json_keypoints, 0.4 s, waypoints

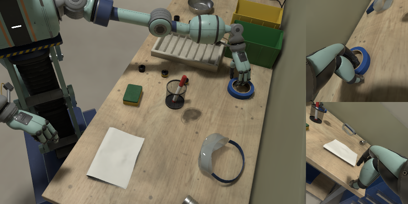R 509 -6 1036, 11 13 -99, 62 76 17, 32, tips 15 14 124, 15 79 125, 6 44 74, -10 40 66. L 434 806 924, 0 -1 -100, -100 0 0, 30, tips 15 -25 124, 21 -70 125, 4 -70 125, -13 -70 122. Camera 1098 95 1830, -58 27 -77, 40 92 2
{"right": {"points": [496.2, -22.3, 1154.0, 492.9, -26.1, 1031.3, 525.4, 13.7, 1040.3], "thumb": [14.6, 14.4, 124.1], "index": [14.8, 79.4, 125.3], "middle": [6.4, 43.8, 74.3], "ring": [-9.8, 40.5, 66.1]}, "left": {"points": [433.4, 807.5, 1044.5, 408.5, 806.4, 924.4, 458.9, 806.3, 924.6], "thumb": [15.1, -24.6, 124.5], "index": [21.2, -70.0, 125.3], "middle": [4.0, -69.9, 125.2], "ring": [-12.6, -69.5, 121.7]}}

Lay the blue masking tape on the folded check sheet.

{"right": {"points": [496.4, -22.3, 1152.8, 493.2, -25.9, 1030.1, 525.7, 13.8, 1039.2], "thumb": [14.7, 14.2, 124.1], "index": [14.9, 79.6, 125.3], "middle": [6.3, 43.8, 74.1], "ring": [-9.8, 40.6, 65.8]}, "left": {"points": [432.9, 807.3, 1040.5, 410.7, 806.4, 920.3, 456.7, 806.4, 920.6], "thumb": [14.8, -25.2, 124.3], "index": [21.3, -69.2, 125.3], "middle": [3.9, -68.9, 125.2], "ring": [-12.6, -69.0, 121.7]}}
